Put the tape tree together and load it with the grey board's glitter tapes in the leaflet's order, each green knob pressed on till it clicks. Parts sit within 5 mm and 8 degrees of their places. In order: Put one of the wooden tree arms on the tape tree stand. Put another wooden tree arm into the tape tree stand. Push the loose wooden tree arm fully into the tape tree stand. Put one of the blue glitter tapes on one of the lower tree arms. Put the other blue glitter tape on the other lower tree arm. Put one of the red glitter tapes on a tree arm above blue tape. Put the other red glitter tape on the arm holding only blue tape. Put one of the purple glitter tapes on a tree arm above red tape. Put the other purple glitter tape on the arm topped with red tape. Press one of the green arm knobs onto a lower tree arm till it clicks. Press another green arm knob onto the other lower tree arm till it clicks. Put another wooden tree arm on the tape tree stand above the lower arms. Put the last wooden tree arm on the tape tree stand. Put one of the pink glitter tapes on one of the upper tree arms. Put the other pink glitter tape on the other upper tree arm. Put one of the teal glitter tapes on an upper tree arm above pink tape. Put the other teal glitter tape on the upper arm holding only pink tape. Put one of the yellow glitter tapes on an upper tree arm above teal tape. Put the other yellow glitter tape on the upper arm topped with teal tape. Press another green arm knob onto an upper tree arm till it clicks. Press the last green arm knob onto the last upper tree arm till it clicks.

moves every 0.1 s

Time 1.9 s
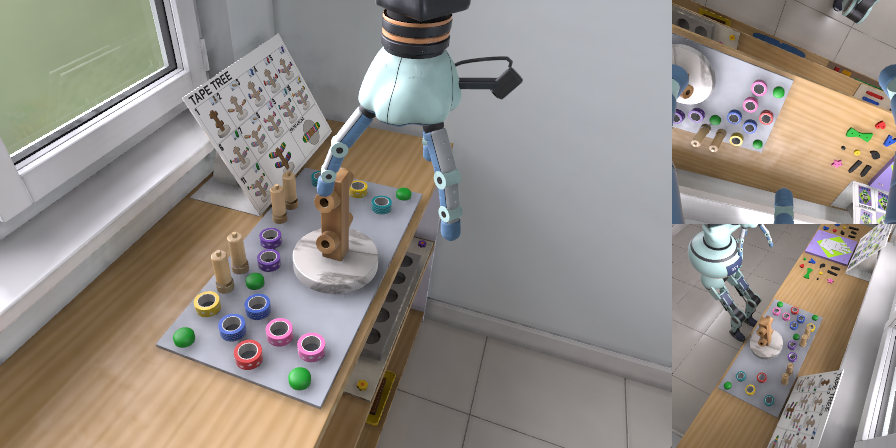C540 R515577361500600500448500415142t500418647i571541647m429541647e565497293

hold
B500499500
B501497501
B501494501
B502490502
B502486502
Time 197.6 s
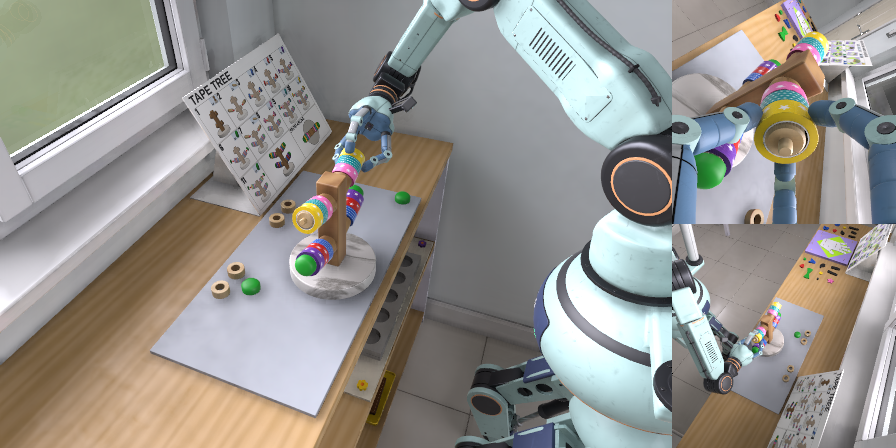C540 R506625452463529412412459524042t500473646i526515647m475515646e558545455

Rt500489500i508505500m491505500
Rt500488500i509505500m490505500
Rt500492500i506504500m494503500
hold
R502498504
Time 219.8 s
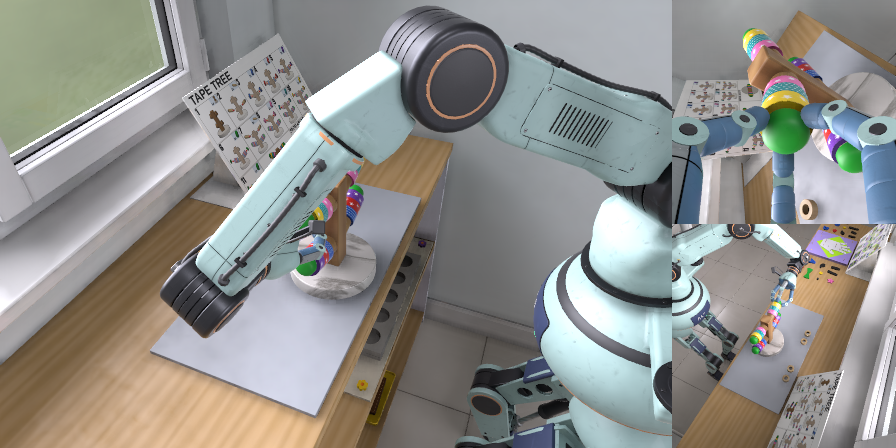C540 R485623403536530588496595469031t500479646i521511646m479512646e524549371

Rt500489500i509505500m492505500
Rt500482501i515510501m485509501
Rt500485501m484511502
Rt500492501i506505501m486509502
Ri501501500m497502500
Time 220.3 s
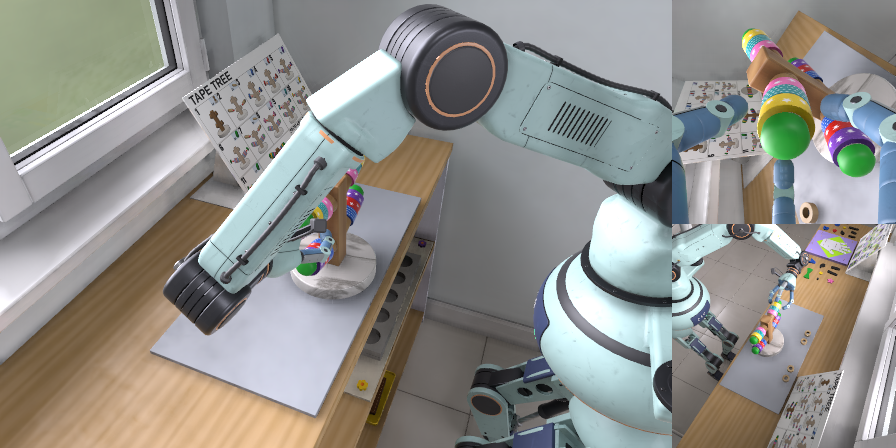C540 R485623404537530588496595469065t500461646i535520647m464521647e524549371

Rm502499500
R498498496
R495496489
R491492479499500501500m501499500
R488487471496500502500
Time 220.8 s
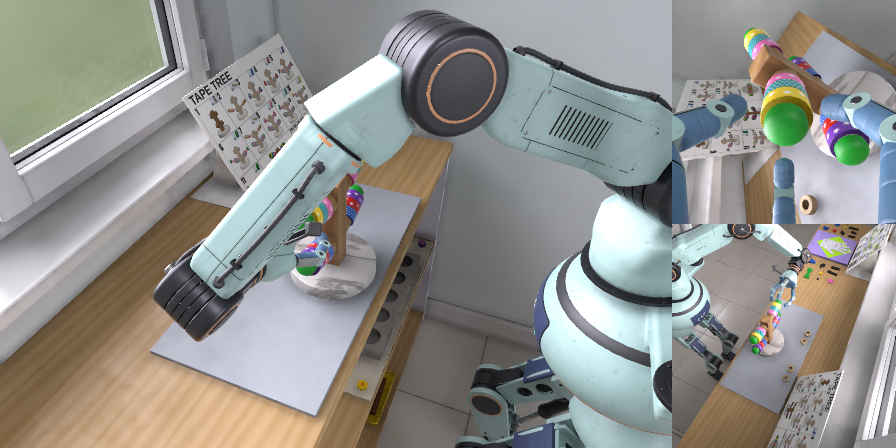C540 R483621399537531588496595468063t500461647i534520646m466520647e524550369

R487481468493500503500
R487476469489500504500
R489476475489500505500
R492478482490500504500
R496485490493500503500
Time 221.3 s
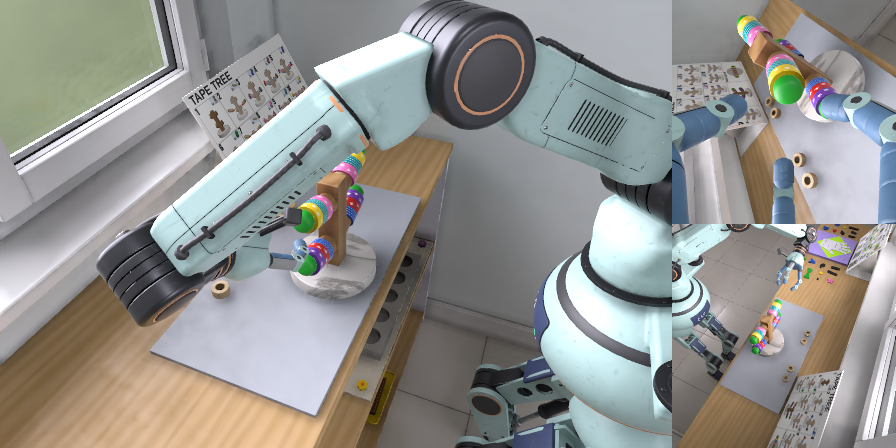C540 R477610384534548581490587453063t500461647i534520646m466520647e527544365

hold
R500499500
hold
hold
hold
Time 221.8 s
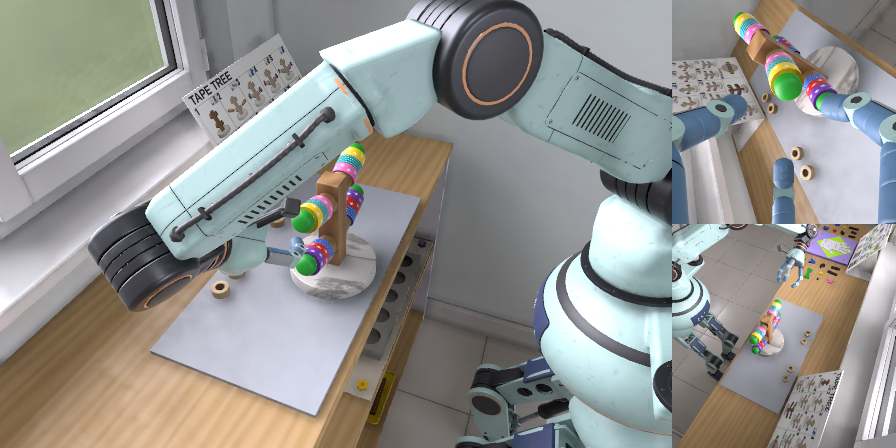C540 R476609383533551580488586450063t500461647i534520646m466520647e528543365

hold
hold
hold
hold
hold
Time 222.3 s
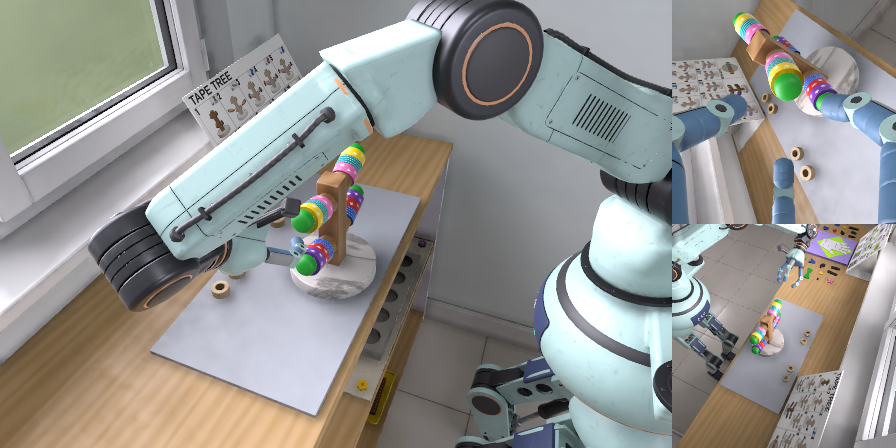C540 R476609383533551580488586450063t500461647i534520646m466520647e528543365

done
